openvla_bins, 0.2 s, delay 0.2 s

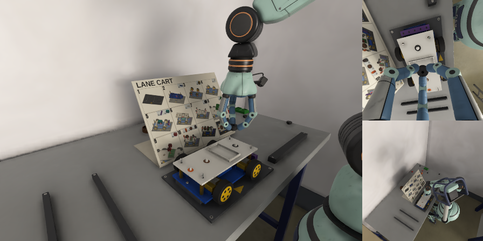R 152 11 513, 1 93 38, -7 38 -92, 19, tips 0 -17 146, 15 9 146, -16 9 146. Base. Camera 360, 0 -93 -37

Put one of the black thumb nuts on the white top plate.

104 144 101 129 61 102 8 128 128 128 128 128 128 128 128 128 128 128 128
